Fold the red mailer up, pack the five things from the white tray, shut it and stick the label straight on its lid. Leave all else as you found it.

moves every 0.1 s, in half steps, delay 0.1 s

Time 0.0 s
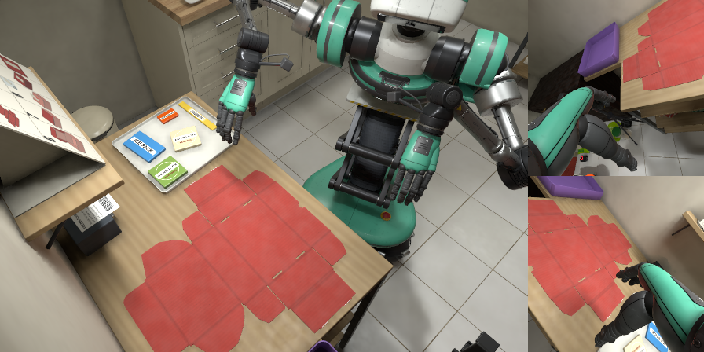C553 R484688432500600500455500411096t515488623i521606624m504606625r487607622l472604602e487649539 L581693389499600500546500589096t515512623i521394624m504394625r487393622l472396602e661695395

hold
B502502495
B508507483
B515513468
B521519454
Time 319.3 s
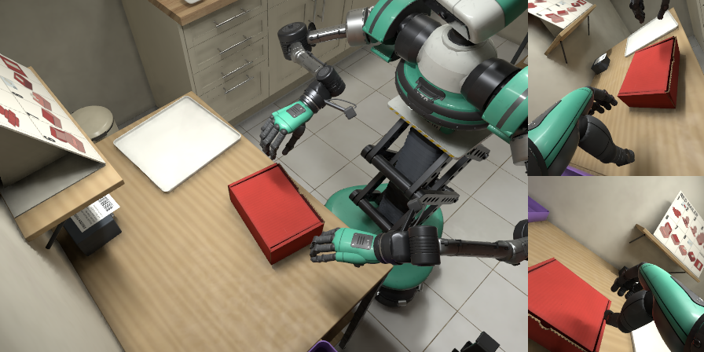C553 R508691411467591474429458444034t515523624i521571625m504571625r487572622l473574609e521680518 L538702345480598508591521464083t515502624i521404625m504404626r488404622l472404607e647685344

B494462540
B493457546
B492453551
B492449555
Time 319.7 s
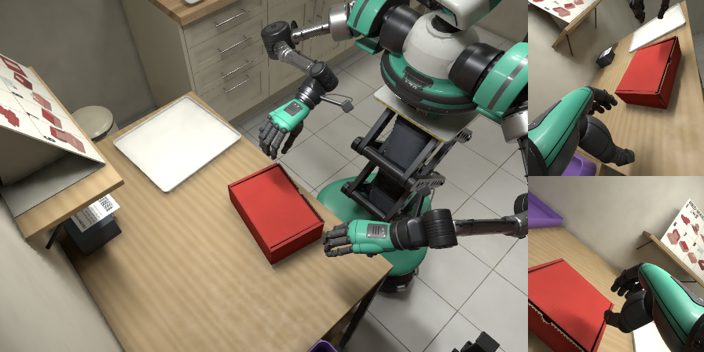C553 R508691411470591470436458436034t515523624i521571625m504571625r487572622l473574609e510680520 L545702350479598506595521475083t515502624i521404625m504404626r488404622l472404607e653685358

B492445559
B492443561
B492443562
B492442562
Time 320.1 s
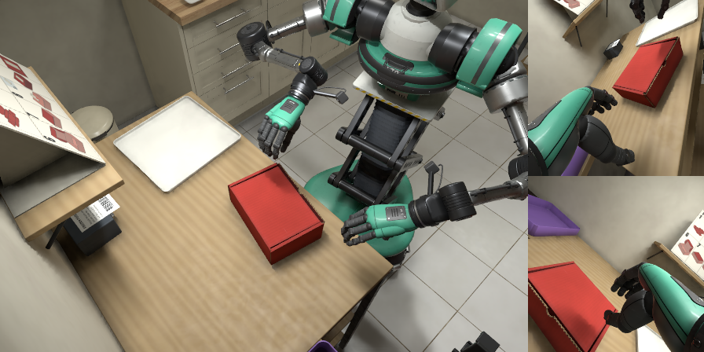C553 R508691412477591465450458424034t515523624i521571625m504571625r487572622l473574609e486680518 L557702359479598501598521495083t515502624i521404625m504404626r488404622l472404607e661685392

R501500498 B491442562
B491444561
B492446559
B492448555
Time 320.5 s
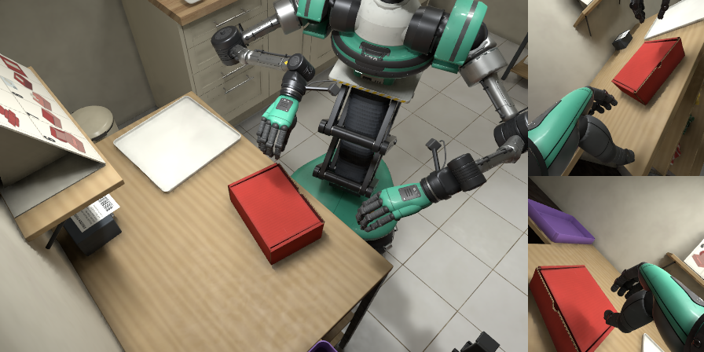C553 R508691413483591461463458417034t515523624i521571625m504571625r487572622l473574609e472680514 L565702369479598498597521511083t515502624i521404625m504404626r488404622l472404607e662685415

B493452551
B493456547
L502500499 B494461542
B494467536
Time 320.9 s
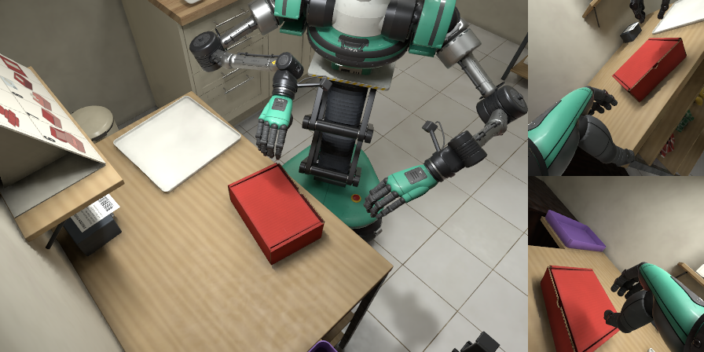C553 R508691413489591459476458412034t515523624i521571625m504571625r487572622l473574609e456680508 L571702378480598495594521526083t515502624i521404625m504404626r488404622l472404607e660685440

B495473529
B496479522
B498486515
B499493508
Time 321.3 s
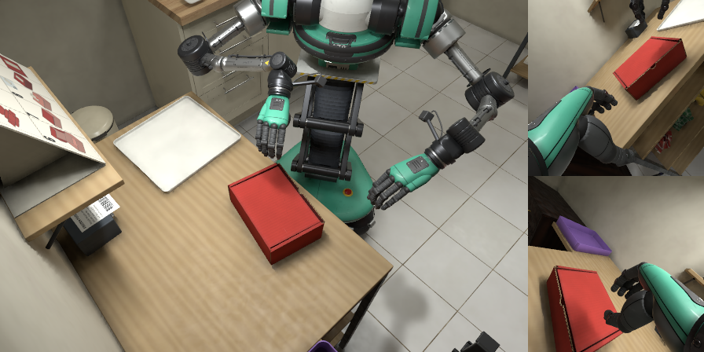C553 R508691413492591458484458411034t515523624i521571625m504571625r487572622l473574609e447680503 L573702384480598493592521533083t515502624i521404625m504404626r488404622l472404607e657685454

hold
hold
hold
hold
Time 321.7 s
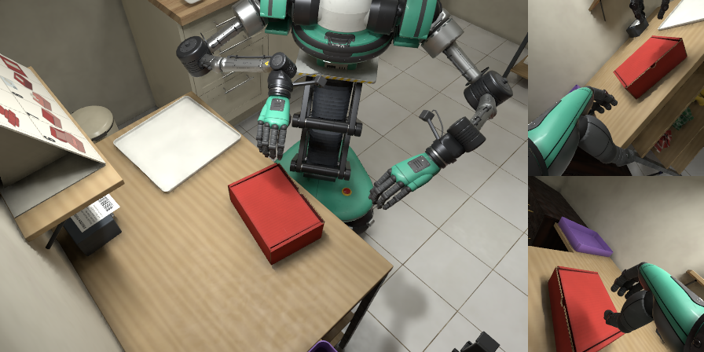C553 R508691413493591458485458411034t515523624i521571625m504571625r487572622l473574609e446680502 L574702384480598493592521534083t515502624i521404625m504404626r488404622l472404607e656685456

R491500500498502501500
R454506497493508503500
R414512496487514506500
R394514495485518509500
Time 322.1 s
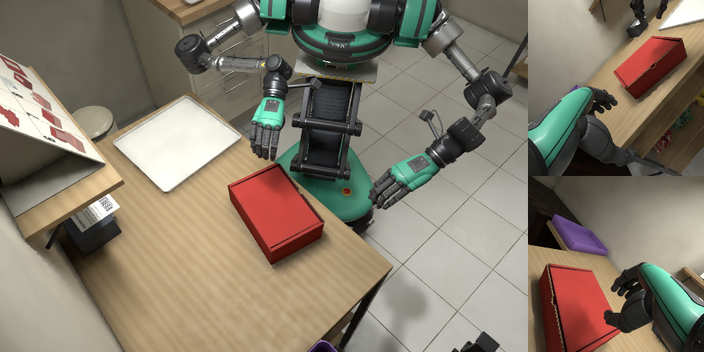C553 R498692412488588455481453414034t515523624i521571625m504571625r487572622l473574609e443680508 L574702384480598493592521534083t515502624i521404625m504404626r488404622l472404607e656685456

R391514494485518509500
R393516493485518509500e475480560
R393514493485518509500e479478554
R393514493484518508500e485484547
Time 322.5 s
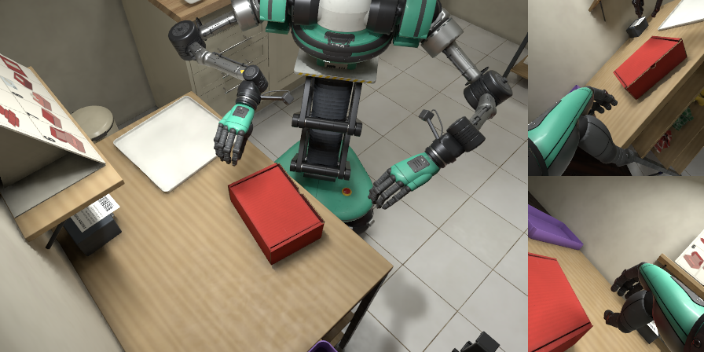C553 R477695411477582448474443422034t515523624i521571625m504571625r487572622l473574609e438677519 L574702384480598493592521534083t515502624i521404625m504404626r488404622l472404607e656685456

R393516493484518508500e490490540
R393516493483518510500e493490532
R395514494483518510500
R395516494485520509500
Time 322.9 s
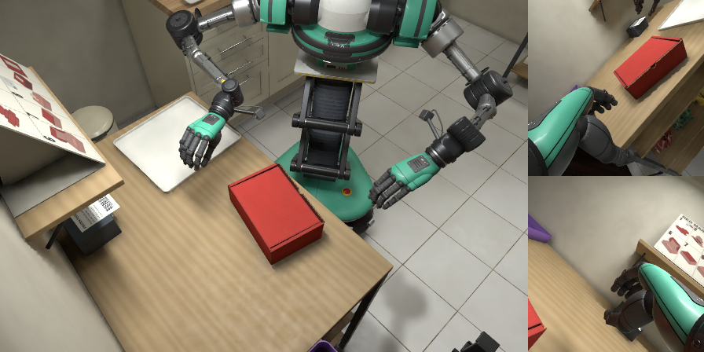C553 R453698409465574442468432434034t515523624i521571625m504571625r487572622l473574609e436674528 L574702384480598493592521534083t515502624i521404625m504404626r488404622l472404607e656685456

R395514492485520509500
R395516492484518508500
R395516492484518508500
R395516492485518509500
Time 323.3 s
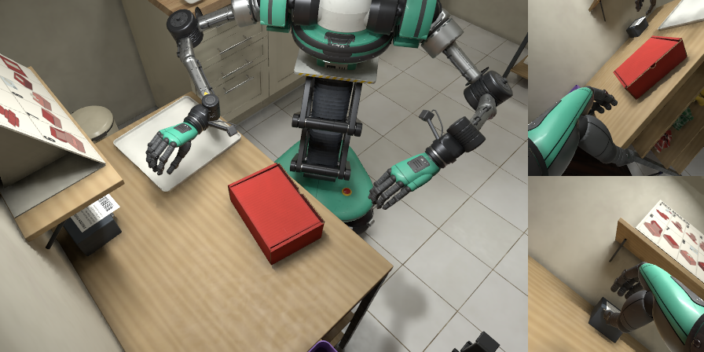C553 R426702407451563440464422449034t515523624i521571625m504571625r487572622l473574609e436676530 L574702384480598493592521534083t515502624i521404625m504404626r488404622l472404607e656685456

R395516492485518509500e507516481
R395514492485518509500e509518476
R401512492484518508500e511522473
R434512496489512505500
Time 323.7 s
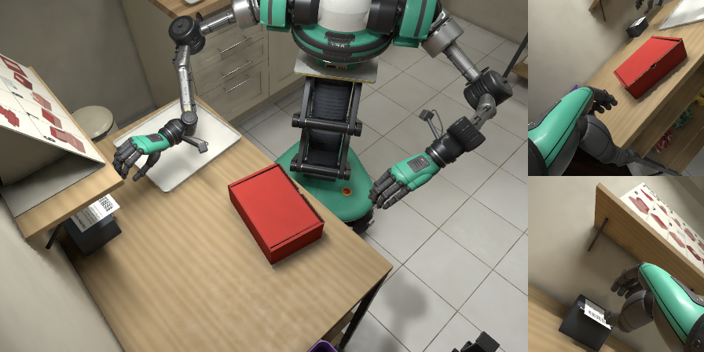C553 R405705405440554441463416461034t515523624i521571625m504571625r487572622l473574609e437678527 L574702384480598493592521534083t515502624i521404625m504404626r488404622l472404607e656685456

R468504497495506503500
R489500501496504502500
R498498501
hold
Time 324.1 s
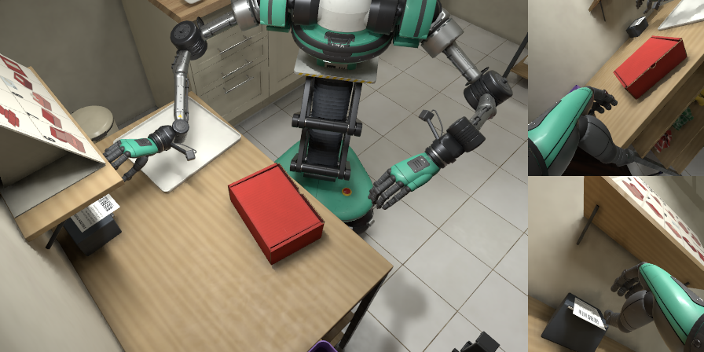C553 R398706404436550441463413466034t515523624i521571625m504571625r487572622l473574609e439681524 L574702384480598493592521534083t515502624i521404625m504404626r488404622l472404607e656685456

hold
R501530497500498500500
R499560494500496500500
R489568485
R481556478500498500500
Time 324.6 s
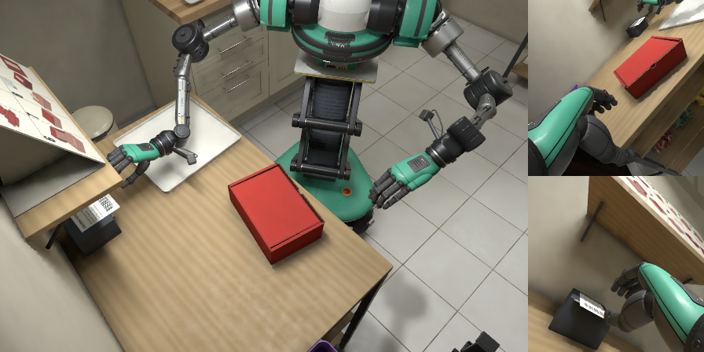C553 R398714403437550440464413466034t515523624i521571625m504571625r487572622l473574609e441686521 L574702384480598493592521534083t515502624i521404625m504404626r488404622l472404607e656685456

R474534473
R471514472
R478502482
R489498490
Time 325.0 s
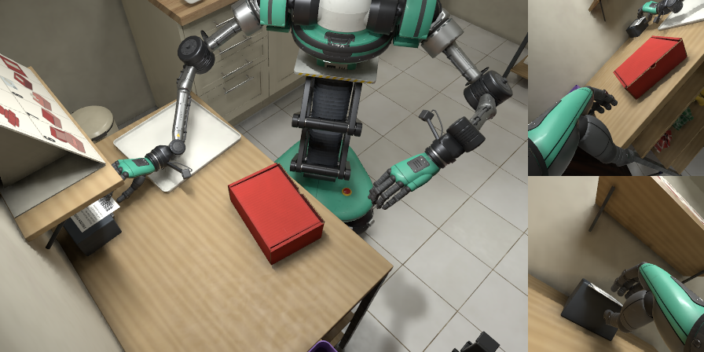C553 R392721397438550440464413466034t515523624i521571625m504571625r487572622l473574609e445689513 L574702384480598493592521534083t515502624i521404625m504404626r488404622l472404607e656685456

hold
hold
R498498501
hold
Rt500503500i500498500m500498500r500496500l500498500
